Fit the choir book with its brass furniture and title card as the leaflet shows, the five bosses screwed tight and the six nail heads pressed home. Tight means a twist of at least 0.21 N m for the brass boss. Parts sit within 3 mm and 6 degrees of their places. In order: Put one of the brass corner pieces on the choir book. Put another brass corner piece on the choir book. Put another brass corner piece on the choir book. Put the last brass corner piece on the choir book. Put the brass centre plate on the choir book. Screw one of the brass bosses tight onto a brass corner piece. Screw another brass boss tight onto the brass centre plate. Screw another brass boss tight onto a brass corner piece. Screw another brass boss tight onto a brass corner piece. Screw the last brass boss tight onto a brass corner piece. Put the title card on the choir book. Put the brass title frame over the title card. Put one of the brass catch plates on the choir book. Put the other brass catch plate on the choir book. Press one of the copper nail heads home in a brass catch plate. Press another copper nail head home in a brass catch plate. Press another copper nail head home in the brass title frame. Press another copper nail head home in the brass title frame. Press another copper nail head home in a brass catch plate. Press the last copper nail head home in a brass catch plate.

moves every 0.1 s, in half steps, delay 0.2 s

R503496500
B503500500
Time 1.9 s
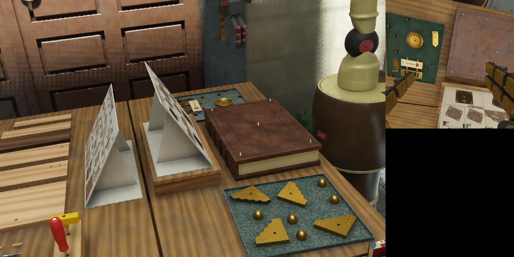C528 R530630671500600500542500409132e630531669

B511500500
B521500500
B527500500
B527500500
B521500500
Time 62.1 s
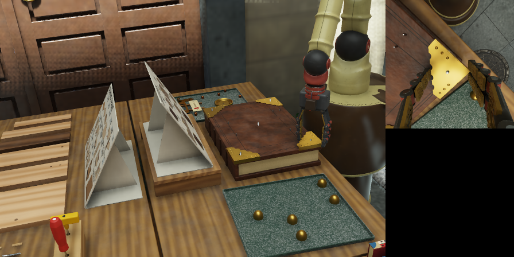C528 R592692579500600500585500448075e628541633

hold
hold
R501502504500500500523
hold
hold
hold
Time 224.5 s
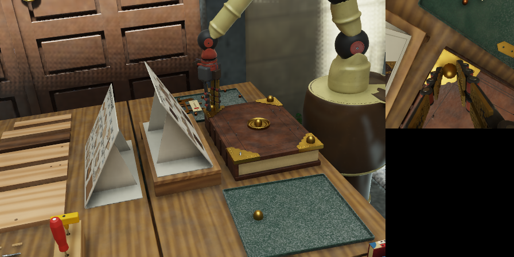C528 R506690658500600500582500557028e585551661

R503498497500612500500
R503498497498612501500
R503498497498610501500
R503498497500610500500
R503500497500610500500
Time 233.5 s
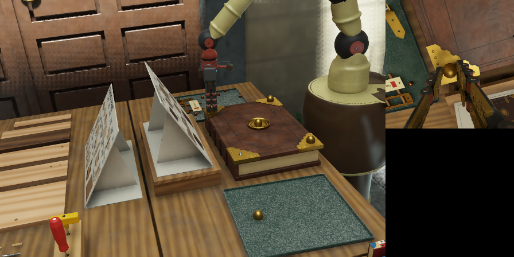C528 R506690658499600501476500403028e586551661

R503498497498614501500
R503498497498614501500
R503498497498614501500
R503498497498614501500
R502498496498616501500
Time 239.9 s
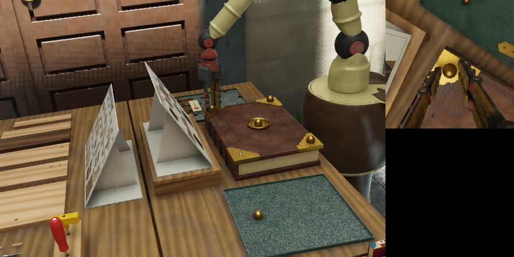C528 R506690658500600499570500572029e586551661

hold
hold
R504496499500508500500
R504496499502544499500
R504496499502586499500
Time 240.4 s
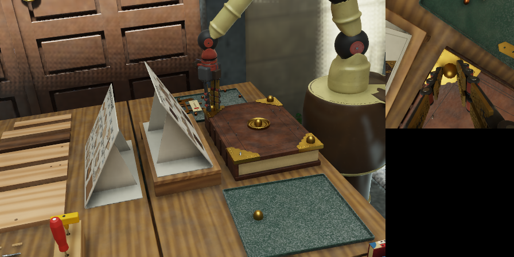C528 R506690658500600499570500572028e586551661

R504496499500610500500
R504496499500614500500
R504496499500614500500
R504496499500614500500
R504496499499616498500
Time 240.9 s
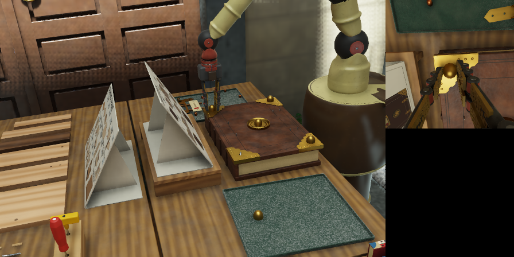C528 R506690658500600500600500501028e586551661

R504496499499616498500
R504496499500616500500
R504496499500614500500
R503496497499614498500
R503496497499614498500
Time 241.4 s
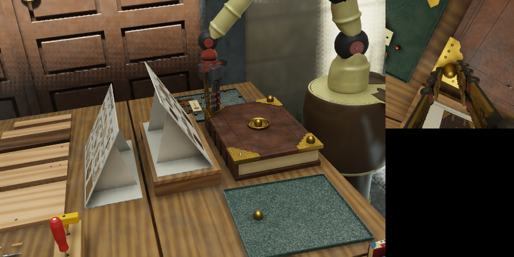C528 R506690658499600500554500416028e586551661

R503498497500616500500
R503498497498616501500
R503498497498614501500
R503498497498614501500
R503496497500614500500
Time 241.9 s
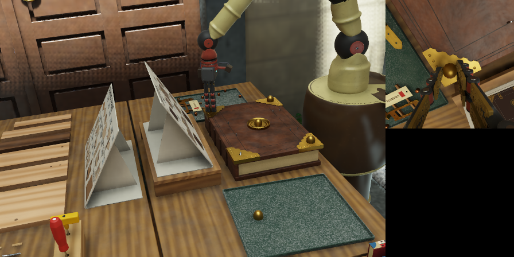C528 R506690658500600500457500410028e586552661

R503496497500614500500
R502496499498616501500
R502496499498616501500
R502496499500614500500
R502496499500614500500
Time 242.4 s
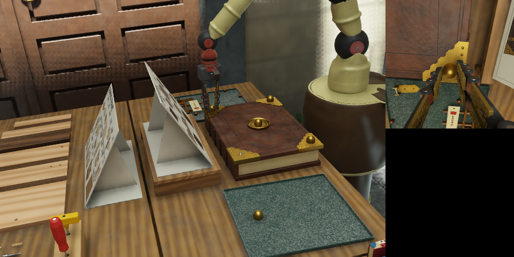C528 R507690658500600500400500498028e586552661

R502498499501614502500
R502498499501614502500
R502498499500614500500
R502498499500608500500
R503498500500570500500
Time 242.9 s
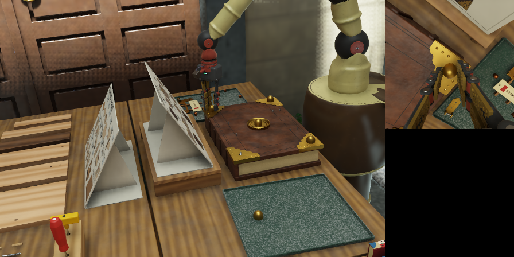C528 R507690658501600500436500577028e585552661

R503498500500530500500
hold
hold
hold
R504496499500498500515
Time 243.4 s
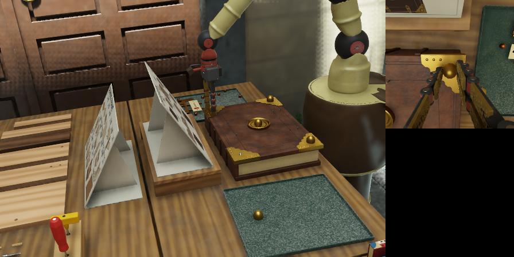C528 R506690658501600500473500596028e585552661

R504496499500498500510
hold
hold
hold
hold
R500498500501494502500
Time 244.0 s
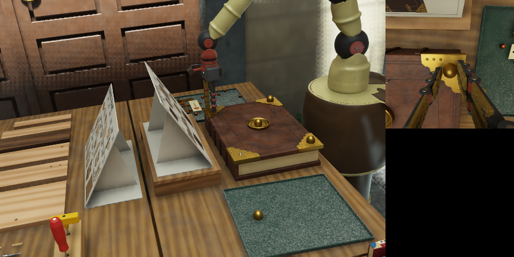C528 R507690658501600500473500596038e586552661

R500498500501456502500
R502496499500414500500
R503496497500390500500
R502496499500386500500
R503496500500386500500
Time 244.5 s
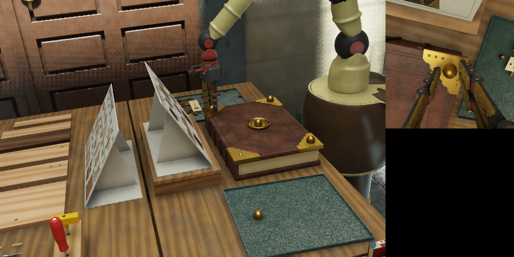C528 R506690658500600500438500578038e586552661

R503496500500386500500
R504496499500386500500
R504496499500386500500
R502496499500386500500
R502496499500386500500
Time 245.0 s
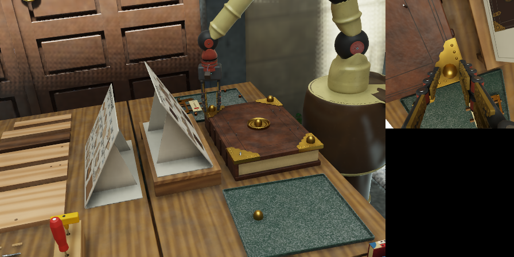C528 R507690658500600500401500489038e586551661

R503498500500386500500
R503498500500386500500
R503498500500386500500
R503496500500386500500
R503496500500386500500
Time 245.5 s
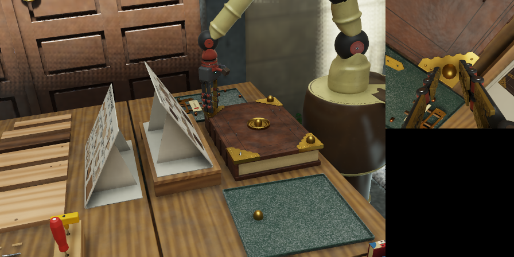C528 R506690658500600500465500406038e586552661

R503496500500386500500
R503496500500384500500
R503496500500384500500
R502496499500386500500
R502496499501386502500
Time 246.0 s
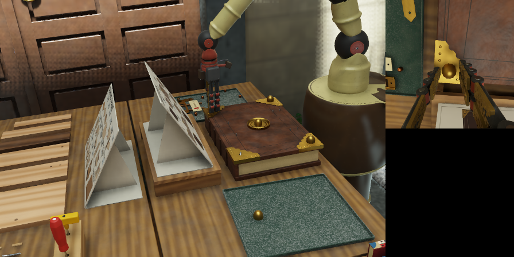C528 R506690658500600499552499415038e586552661

R502496499501386502500
R503498500500386500500
R503498500500386500500
R503496500500386500500
R502496499500386500500
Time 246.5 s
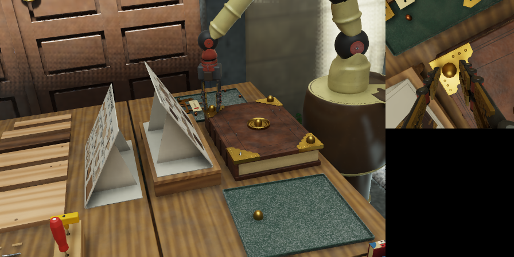C528 R506690658500600500600500499038e586552661

R502496499500394500500
R503498500500430500500
R503496500
hold
R502496499498500501500
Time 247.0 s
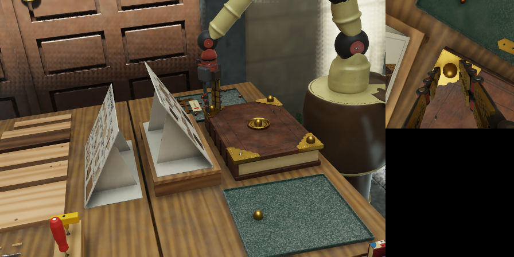C528 R506690658501600500570499572038e585552661

hold
hold
R504496499
hold
R503496500
hold
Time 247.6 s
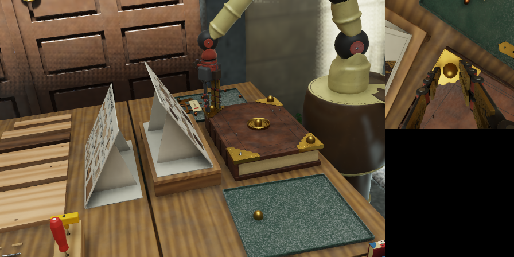C528 R506690658500600499570500572038e586552661

R501496502500500500480
R503496500
hold
hold
hold
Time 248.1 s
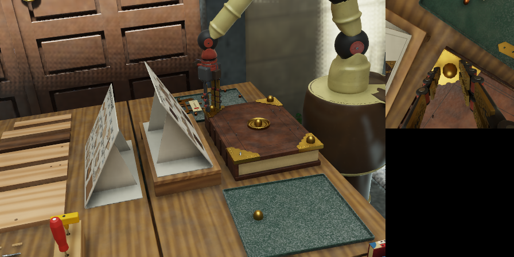C528 R506690658500600499570500572037e586552661

hold
hold
hold
hold
hold
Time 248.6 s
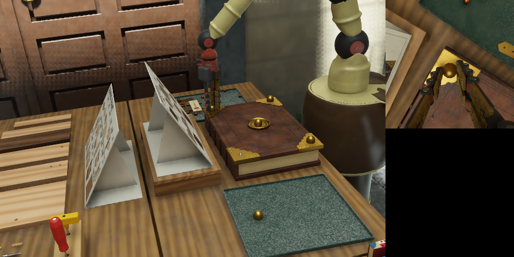C528 R506690658500600499570500572028e586552661

R503498500500524500500
R503498500500568500500
R503498500500602500500
R503498500500616500500
R503498500500616500500
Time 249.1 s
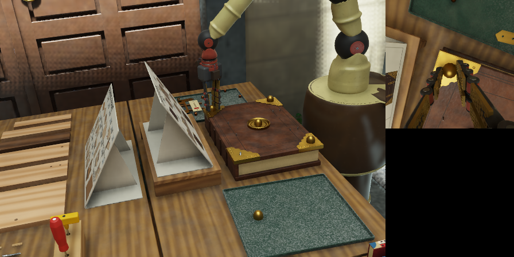C528 R506690658500600499592500539028e586552661

R503498500500616500500
R503498500500616500500
R503498500500618500500
R503498500500618500500
R504498499500616500500
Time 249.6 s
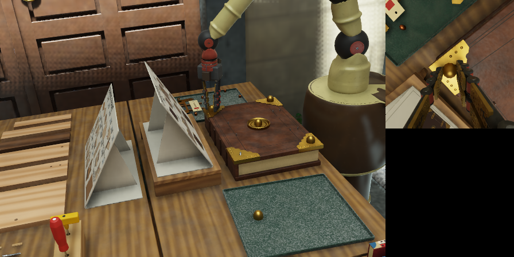C528 R506690658499600500574500433028e586551661

R504498499499616498500
R504498499499616498500
R504498499500618500500
R504498499500618500500
R504498499500616500500
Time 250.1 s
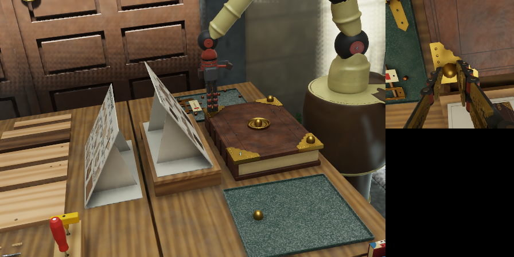C528 R506690658499600500482500402028e586552661

R506498498500616500500
R506498498500594500500
R504498499500552500500
hold
hold
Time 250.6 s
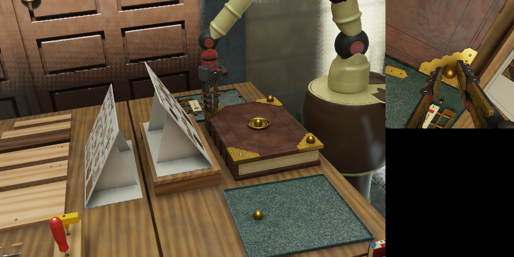C528 R507690658499600500422500438029e586551661

hold
R503498500500528500500
R503498500500552500500
R503498500500544500500
hold
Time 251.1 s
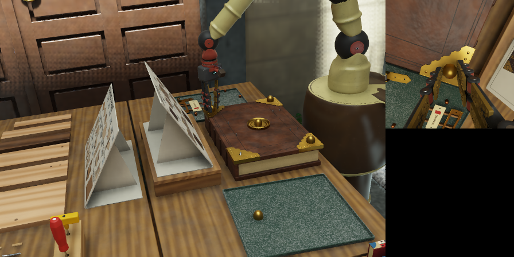C528 R507690658500600500412500453029e586551661

hold
hold
R504498499500502500515
R504498499500500500514
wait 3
R502496499
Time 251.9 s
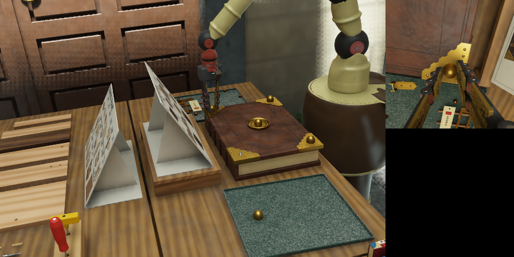C528 R507690658500600501409500459029e586552661

hold
hold
hold
hold
hold
hold
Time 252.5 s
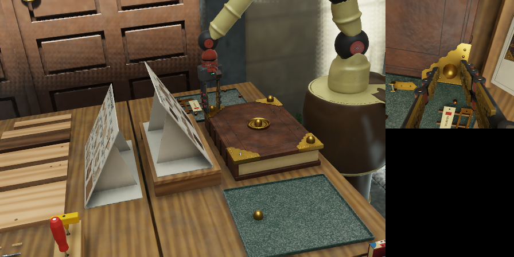C528 R507690658500600501409500459042e586552661

R503496500
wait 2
R503476500
R503456497
R502434490498496501500
R508432478500490500500
R510446456500478500500
R515468433500466500500
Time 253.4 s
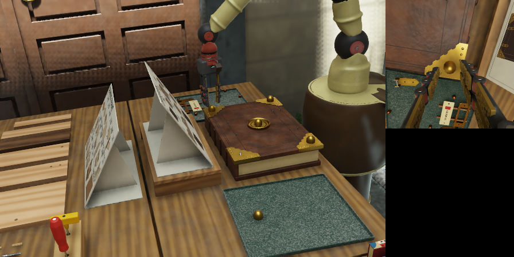C528 R507678656499600500411500455042e591547661

R518486421500460500500
R520494417500460500500
R518498418499460498500
R517498419499460498500
R515498421499458498500
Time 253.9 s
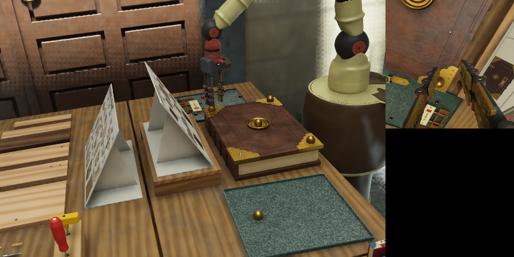C528 R511676635500600500431500427042e595545653

R518498421500458500500
R518500421498460501500
R518500421497460500500
R518500421499460498500
R518500421499460498500
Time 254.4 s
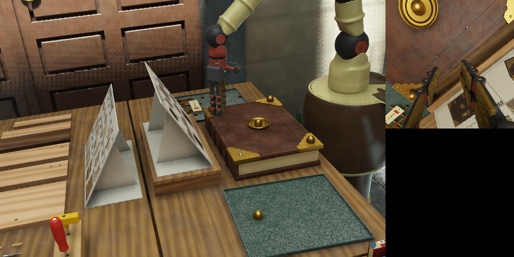C528 R514676617499600500458500409042e596546645

R517500422498460501500
R518500424498460501500
R518498424497460500500
R518498424497460500500
R515498423497460500500
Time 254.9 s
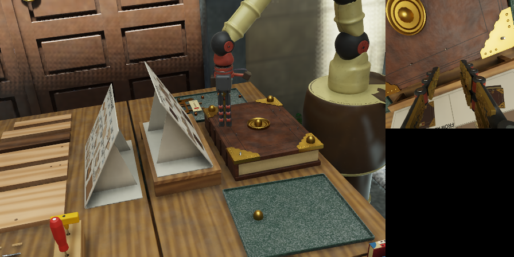C528 R519677594500600500496500400042e596548636

R515502423500460500500
R515502423500460500500
R515502423497458500500
R515500423497458500500
R515496423497460500500
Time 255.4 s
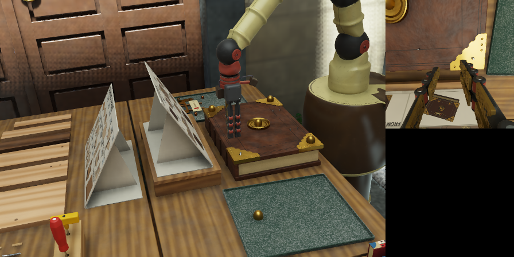C528 R522678576500600500529500404042e595551626

R517496422500460500500
R517496422498460501500
R518498424498460501500
R518496424497460500500
R517496422499460498500
